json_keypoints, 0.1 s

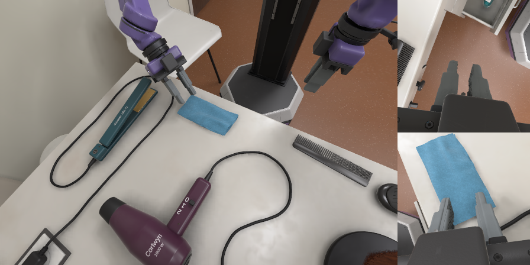R 590 -72 807, 21 65 -73, 95 -31 0, 32. L 437 211 842, 17 -14 -98, -96 -26 -13, 18. Camera 830 180 1241, -32 -32 -89, -52 84 -12
{"right": {"points": [565.7, -149.7, 894.7, 565.7, -63.9, 806.9, 615.1, -79.8, 806.7]}, "left": {"points": [416.0, 227.1, 959.4, 418.6, 205.9, 839.8, 454.9, 215.8, 844.9]}}

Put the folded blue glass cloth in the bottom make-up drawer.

{"right": {"points": [563.9, -145.1, 897.0, 566.3, -61.3, 807.3, 614.8, -79.7, 806.4]}, "left": {"points": [416.0, 227.0, 959.3, 418.6, 205.9, 839.7, 454.9, 215.7, 844.8]}}
